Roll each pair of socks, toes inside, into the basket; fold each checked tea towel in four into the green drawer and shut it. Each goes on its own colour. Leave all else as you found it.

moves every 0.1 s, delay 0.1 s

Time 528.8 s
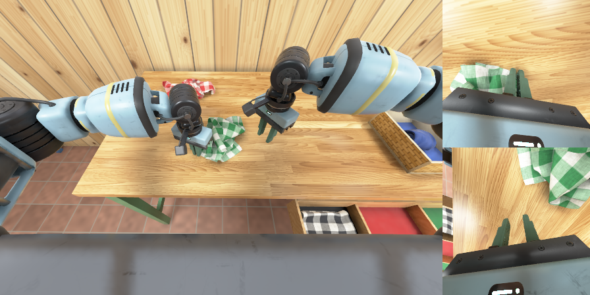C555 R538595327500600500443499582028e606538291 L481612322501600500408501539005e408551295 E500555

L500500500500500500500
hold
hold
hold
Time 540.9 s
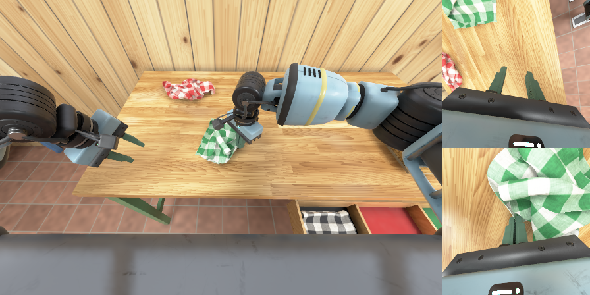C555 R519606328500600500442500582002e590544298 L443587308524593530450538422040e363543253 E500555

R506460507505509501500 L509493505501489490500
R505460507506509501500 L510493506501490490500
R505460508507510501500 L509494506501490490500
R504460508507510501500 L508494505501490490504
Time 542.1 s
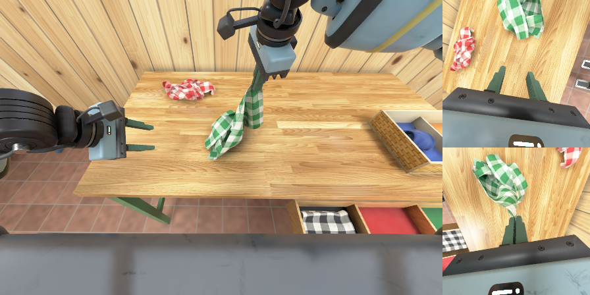C555 R525554339499595532479469593002e596518293 L455580315545575549512549414044e363545251 E500555

R502458512514506503500 L512493507498492486500
R502459511514505503500 L513493507498492486500
R503458511515505503500 L514493507498492487500
R503457511515505503500 L514493507498492487500
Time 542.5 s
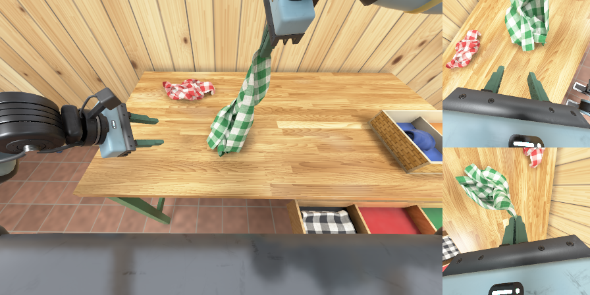C555 R526536344498586551489449586002e597511290 L460577318553566553532542415050e363547253 E500555

R503458512514505503500e500482491 L513493507498492486500
R502459511514504503500 L514494506497492486500e503504507
R501461510513502502500 L514494506496493486500
R501462509513500501500 L514493507495494486500
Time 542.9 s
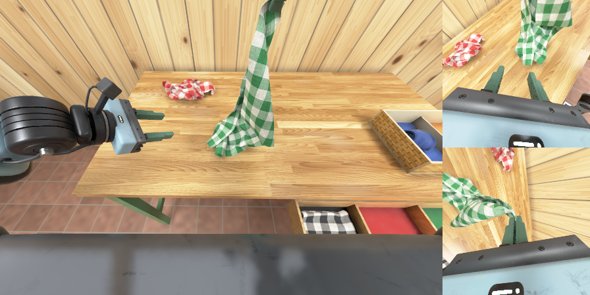C555 R528517348499573568497432573002e596503286 L466573321559557557550530419050e365549255 E500555

R501462509513500500500 L515494508495494486500
R502463509513500500500 L516494507495494486500
R502463509513500500500 L515492507495494486500
R503465508512500500500 L513492506495494487500
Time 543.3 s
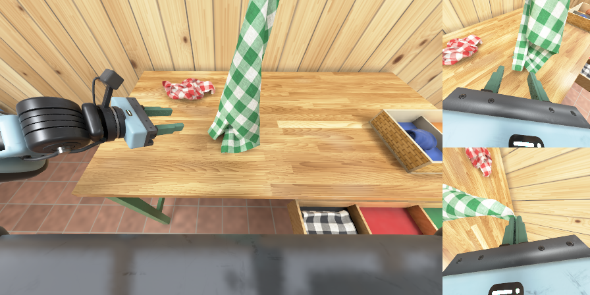C555 R528500352498559580498420559002e595498284 L473570324565548559562512422050e368553259 E500555

R502477504 L508495503497497491500
R501492501503500501500 L503499501
hold
R500501500
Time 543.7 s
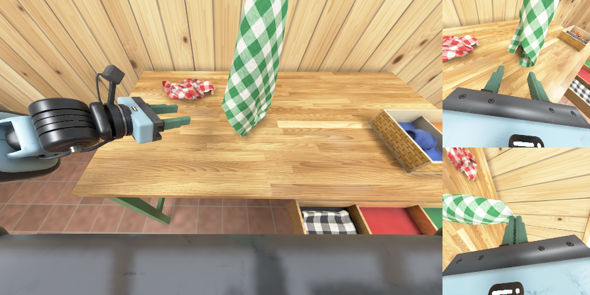C555 R529490354498550586498413550002e595496282 L476568326568543560566500425050e369556261 E500555

hold
hold
hold
hold
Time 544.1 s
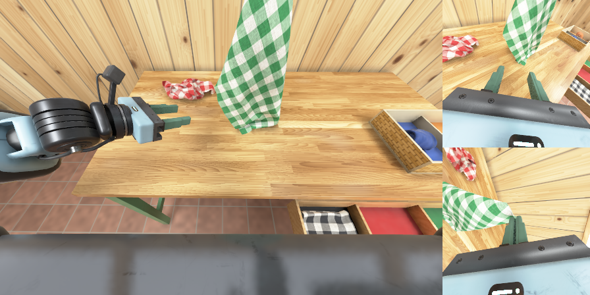C555 R529490354498550587499413550002e595496282 L476568326568542560566500425050e369556261 E500555

hold
hold
hold
hold
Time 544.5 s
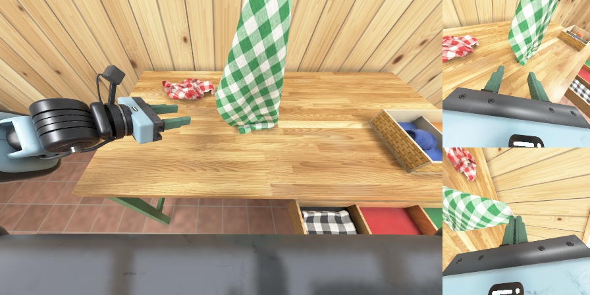C555 R529490354498550587499413550002e595496282 L476568326568543560566500425050e369556261 E500555

hold
hold
hold
hold
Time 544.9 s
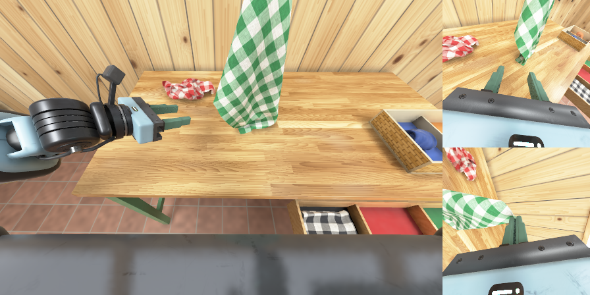C555 R529490354498550587499413550002e595496282 L476568326568543560566500425050e369556261 E500555

hold
hold
hold
R500500501500496493500
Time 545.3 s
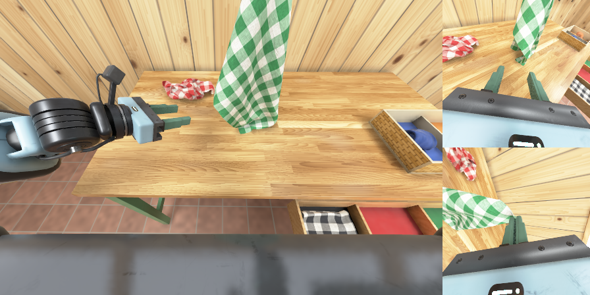C555 R529490354498550587499413550002e595496282 L476568326568543560566500425050e369556261 E500555

R500499501500493487500
R500498501501492485500
R500497500501491485500
R500497500501491485500
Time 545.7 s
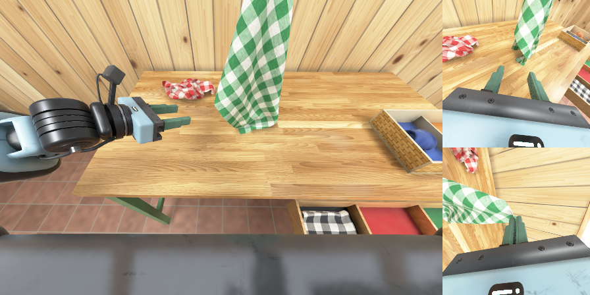C555 R529490355498550587481415549002e595495282 L476568326568543560566500425050e369556261 E500555

R500497500500491486500e499502503
R500497500500491485500e498503503
R501498501500492485500e499499500 L500500500
R501498501501492485500
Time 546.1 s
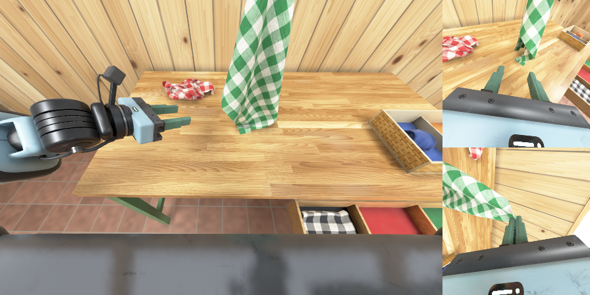C555 R529489355498550586456422544002e595495282 L476568326568543560566500425050e369556261 E500555

R500497500501491485500
R500499500500491485500
R500498500500491485500
R499498500500491485500e498501501
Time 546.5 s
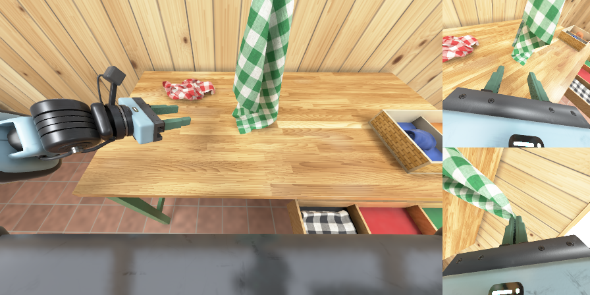C555 R529488355498550587435434537002e595494282 L476568326568543560566500425050e369556261 E500555

R499497501500492486500e497505505
R499498501501492486500
R500498500501491485500
R500498500500491485500
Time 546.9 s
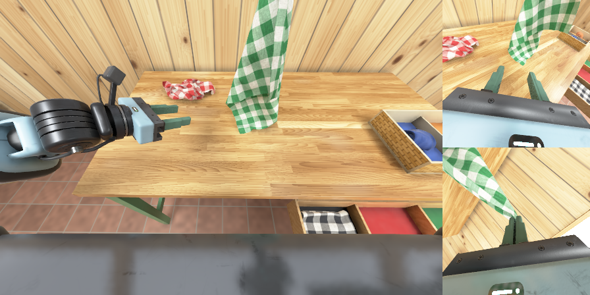C555 R529488355498550587418450527002e594495283 L476569326568542560566500425050e369556261 E500555

R500497499500492485500
R500498499501492485500
R500499500501491485500
R500499500500491485500e499502502
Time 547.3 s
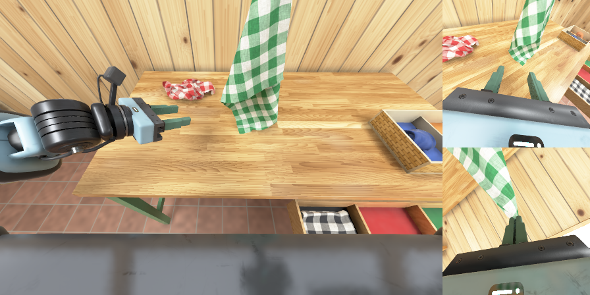C555 R529487355498550587406470515002e594494282 L476569326568543560566500425050e369556261 E500555

R500498500500491485500e497505504
R500498500500492485500e498503503
R500498500500492486500
R500498500501495491500
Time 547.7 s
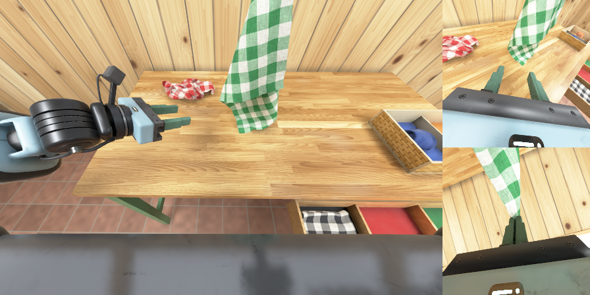C555 R529486355498550586400492502002e593495282 L476568326568543560566500425050e369556261 E500555

hold
R500500500500500500500
hold
hold
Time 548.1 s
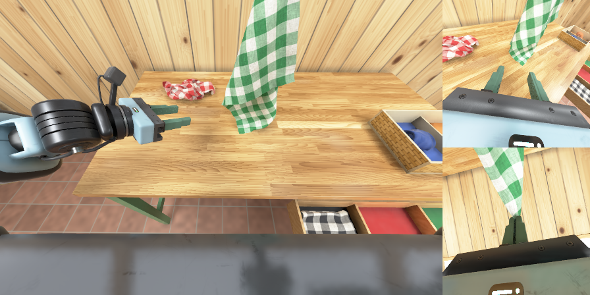C555 R529486355498550587400500498002e593494282 L476569326568543560566500425050e369556261 E500555

hold
hold
hold
hold
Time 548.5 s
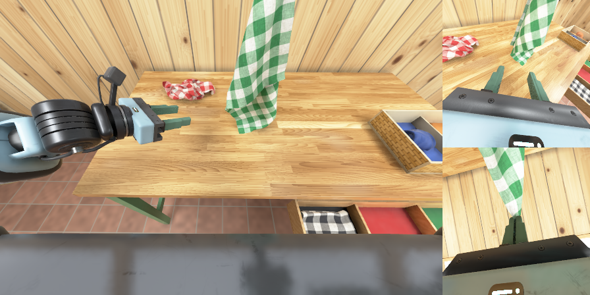C555 R529486355498550586400500498002e593494282 L476569326568543560566500425050e369556261 E500555

hold
hold
hold
hold
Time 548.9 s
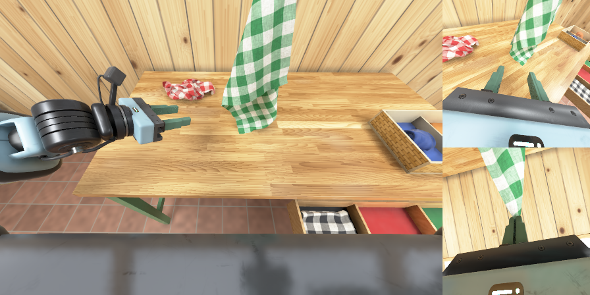C555 R529486355498550586400500498002e593494282 L476569326568543560566500425050e369556261 E500555

hold
hold
hold
hold
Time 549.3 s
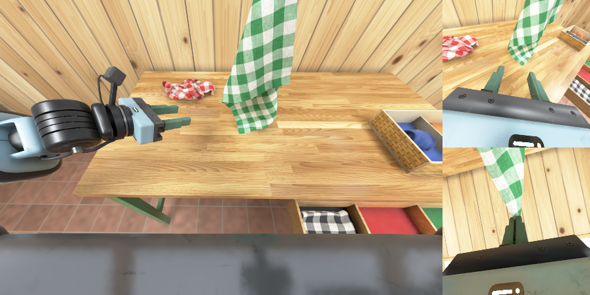C555 R529486355498550586400500498002e593494282 L476569326568543560566500425050e369556261 E500555

hold
hold
hold
hold
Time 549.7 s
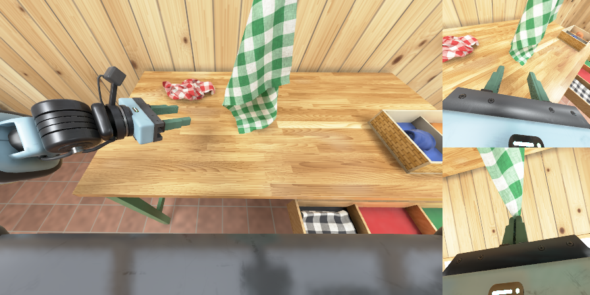C555 R529486355498550586400500498002e593494282 L476569326568543560566500425050e369556261 E500555

hold
hold
hold
hold
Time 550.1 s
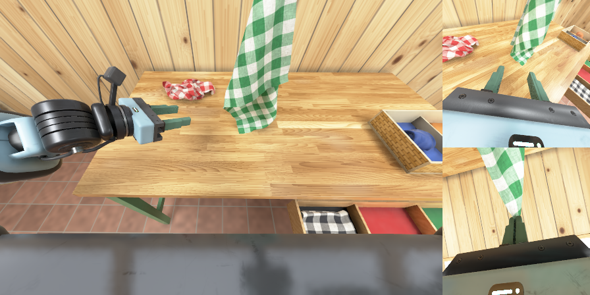C555 R529486355498550586400500498002e593494282 L476569326568543560566500425050e369556261 E500555

hold
hold
hold
hold
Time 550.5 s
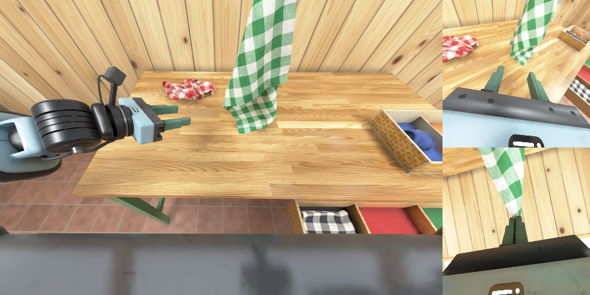C555 R529486355498550586400500498002e593494282 L476569326568543560566500425050e369556261 E500555

hold
hold
hold
hold
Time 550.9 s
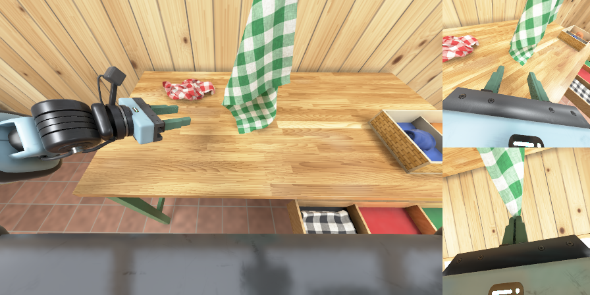C555 R529486355498550586400500498002e593494282 L476569326568543560566500425050e369556261 E500555

hold
hold
hold
hold
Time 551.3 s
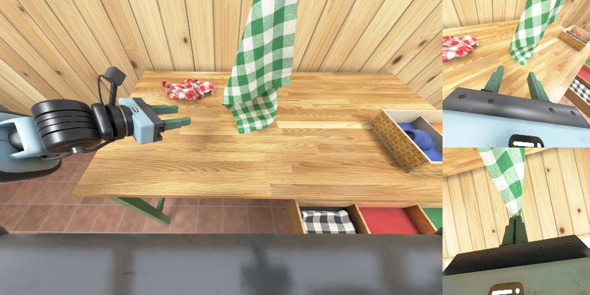C555 R529486355498550586400500498002e593494282 L476569326568543560566500425050e369556261 E500555

hold
hold
hold
hold
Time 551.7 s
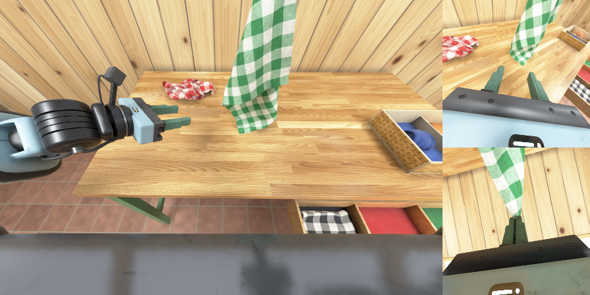C555 R529486355498550586400500498002e593494282 L476569326568543560566500425050e369556261 E500555

hold
hold
hold
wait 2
R499499500501503503500
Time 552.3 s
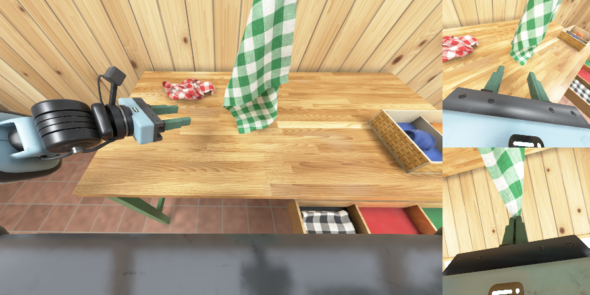C555 R529486355498550586400500498002e593494282 L476569326568543560566500425050e369556261 E500555

R497499501501507505500
R496500501501509506500
R496500501501509507500
R496500500502508507500
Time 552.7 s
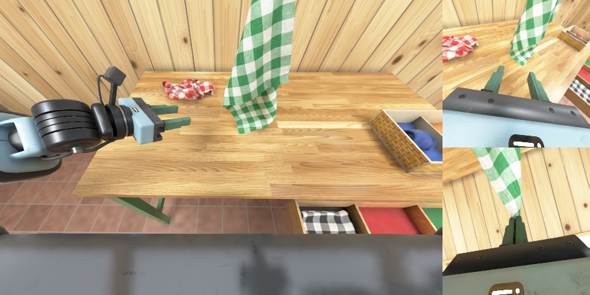C555 R528486356502549587400494506002e591494283 L476569326568543560566500425050e369556261 E500555

R496500500502508506500
R496499500501508506500
R496498500501509507500
R497499501501509507500
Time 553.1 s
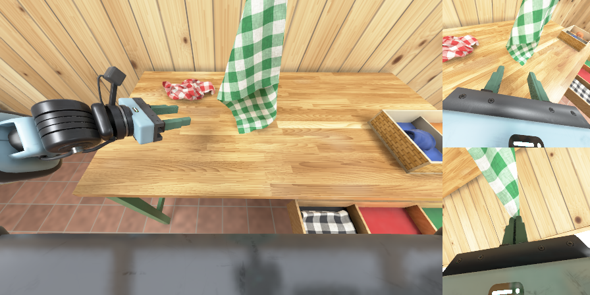C555 R526486356508548587403483518002e587493284 L476569326568543560566500425050e369556261 E500555

R497499502502509507500
R497499502502508506500
R496500500501508506500
R496500500501509507500
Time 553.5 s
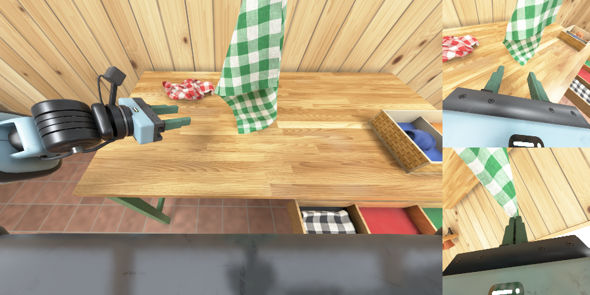C555 R525485356514547587408473530002e582492284 L476569326568543560566500425050e369556261 E500555

R496499500502509507500
R497499499502508507500
R497500499501508507500
R497500499501508506500
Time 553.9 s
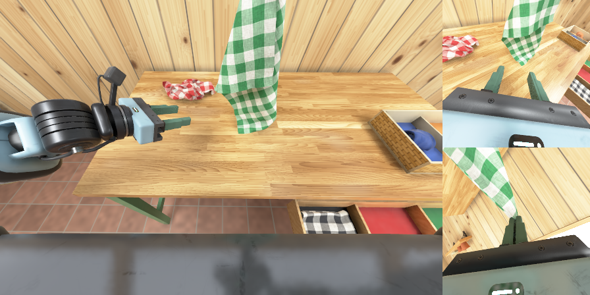C555 R523485356521547586416463541002e578491285 L476569326568543560566500425050e369556261 E500555

R496500500501509506500
R496500500502509507500
R496500500502509507500
R497500500501508507500
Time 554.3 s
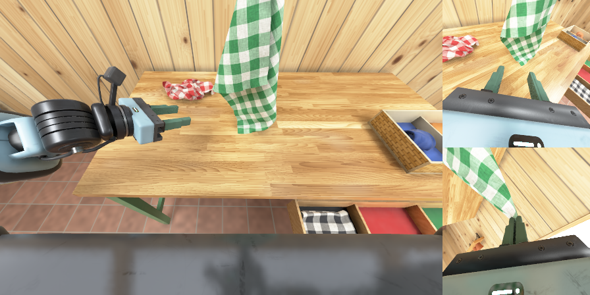C555 R522485356527548583426454550002e572491285 L476569326568543560566500425050e369556261 E500555

R496499500501508507500
R496499499501508506500
R496499499502508506500
R498500500501505504500
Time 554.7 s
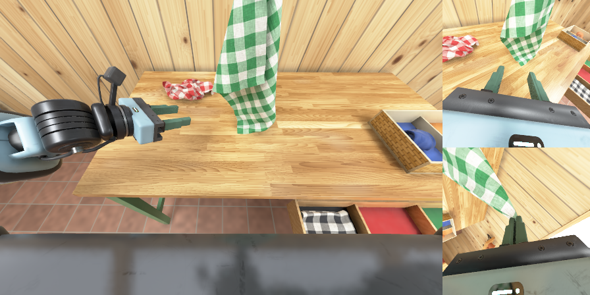C555 R520485356532550581438447558002e567490285 L476569326568543560566500425050e369556261 E500555

R500500500
hold
hold
hold
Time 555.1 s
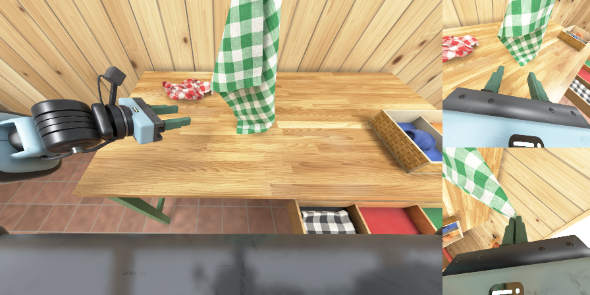C555 R520485356534550579443444560002e565490285 L476569326568543560566500425050e369556261 E500555

hold
hold
hold
hold
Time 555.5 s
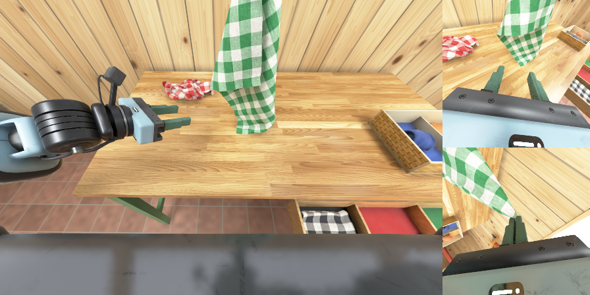C555 R520485356534550580443444560002e565490285 L476569326568543560566500425050e369556261 E500555

hold
hold
hold
hold
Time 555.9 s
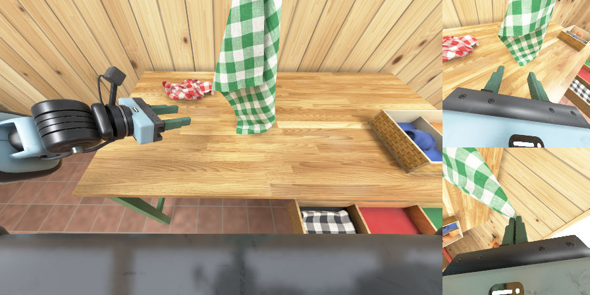C555 R520485356534550580443444560002e565490285 L476569326568543560566500425050e369556261 E500555

hold
hold
hold
hold
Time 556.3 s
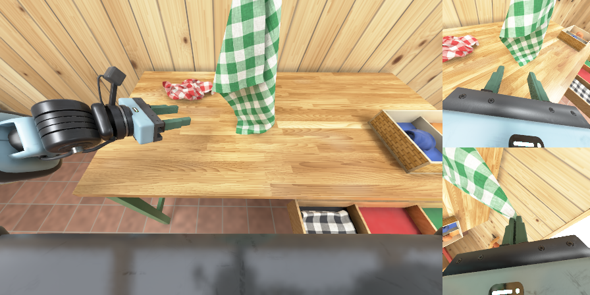C555 R520485356534550580443444560002e565490285 L476569326568543560566500425050e369556261 E500555

hold
hold
R499495500503501503500e498502498 L502495501500498500500
R498490500505501505500 L505491502500497500500
R498487500505500506500 L506489503500497500500
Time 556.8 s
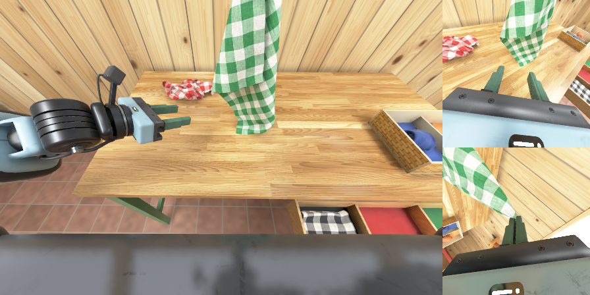C555 R519483356533550580444442559002e565490285 L476567326567542561567500426050e370556262 E500555

R498486500506500506500 L505488504501498500500
R498488500506500506500 L505490504500498500500
R497488500506500506500 L505490505500497500500
R497488500506500506500 L505489504500497500500
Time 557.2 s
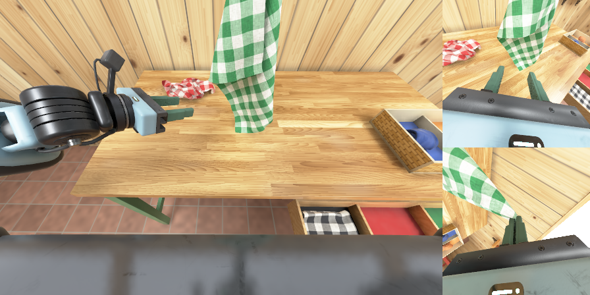C555 R518477355529546584449433554002e565488284 L479562327565542563570500428050e373555266 E500555

R498488500506501506500 L505488503500497500500
R499488500505501506500 L505488502500497500500
R498489501505500506500 L505489502500497500500
R498489501506500506500 L506489503500498500500
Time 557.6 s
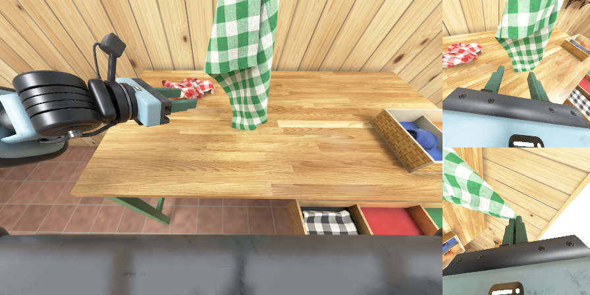C555 R518472355526541587456424549002e565487283 L481557328562542566573500432050e376554271 E500555

R499488500506500506500 L506489503501498500500
R499487500506500506500 L505489503500497500500
R499488500505500505500 L503489503500497500500e506492508
R500493500503500503500 L502492502
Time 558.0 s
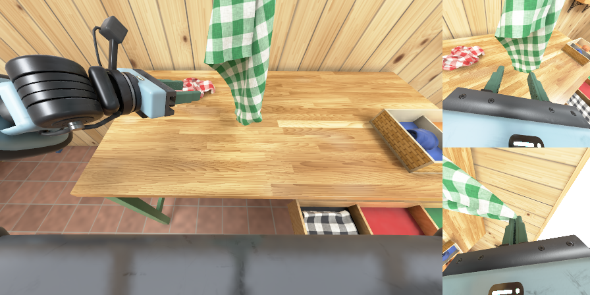C555 R517467356523536591464417542002e566486282 L483552330559542568575500434050e380553275 E500555

hold
hold
hold
hold
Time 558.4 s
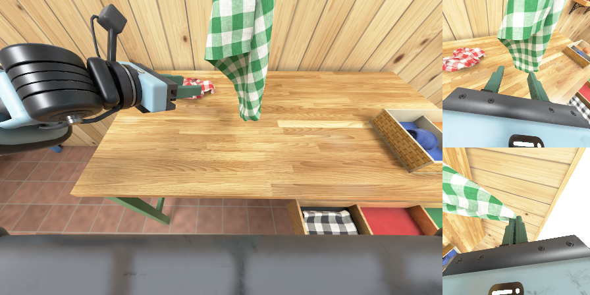C555 R517465356522534591466415540002e566486282 L484550330559542569576500435050e380551276 E500555

hold
hold
hold
hold
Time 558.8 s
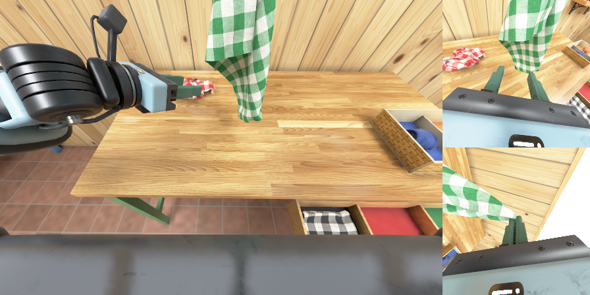C555 R517465356522534591466415540002e566486282 L484550330559542569576500435050e380551276 E500555

hold
hold
hold
hold
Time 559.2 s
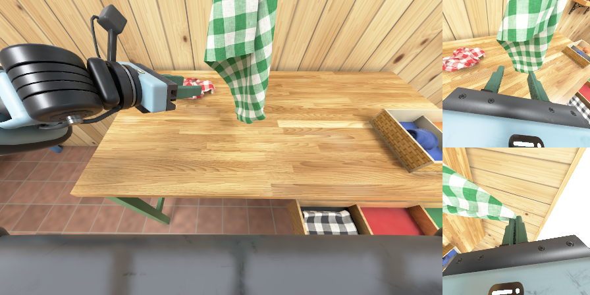C555 R517465356522534591466415540002e566486282 L484550330559542569576500435050e380551276 E500555

hold
hold
hold
hold
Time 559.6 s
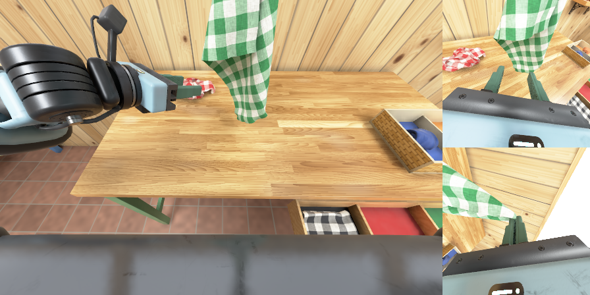C555 R517465356522534591466415540002e566486282 L484550330559542569576500435050e380551276 E500555

hold
hold
hold
hold
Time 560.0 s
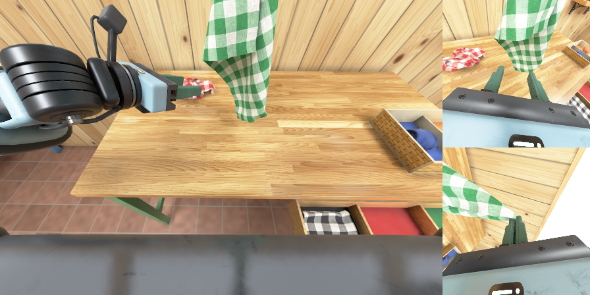C555 R517465356522534591466415540002e566486282 L484550330559542569576500435050e380551276 E500555

hold
hold
hold
hold
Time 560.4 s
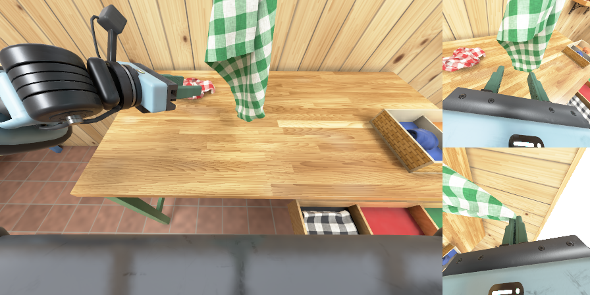C555 R517465356522534591466415540002e566486282 L484550330559542569576500435050e380551276 E500555

hold
hold
hold
hold
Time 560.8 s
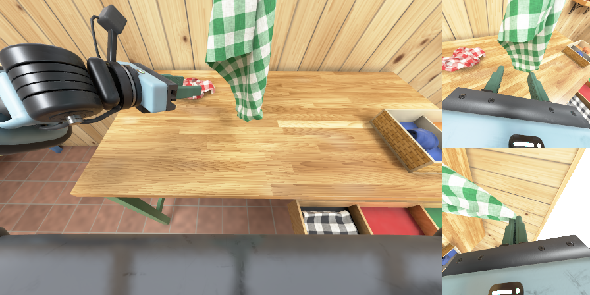C555 R517465356522534591466415540002e566486282 L484550330559542569576500435050e380551276 E500555

hold
hold
hold
hold
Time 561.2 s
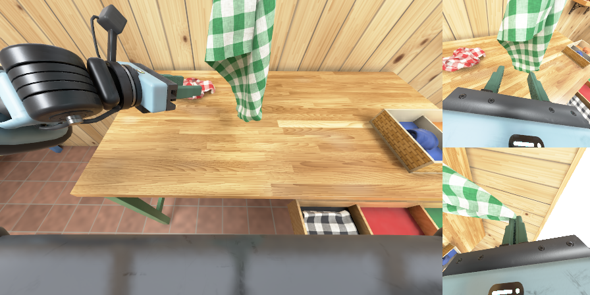C555 R517465356522534591466415540002e566486282 L484550330559542569576500435050e380551276 E500555

hold
hold
hold
hold
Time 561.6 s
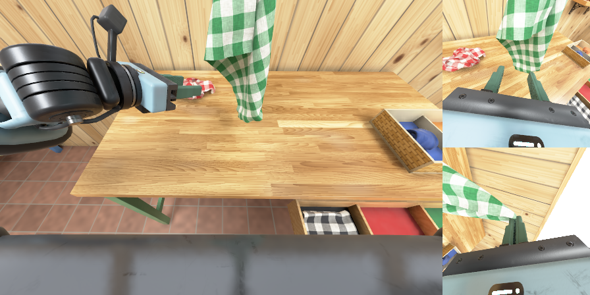C555 R517465356522534591466415540002e566486282 L484550330559542569576500435050e380551276 E500555

hold
hold
hold
hold
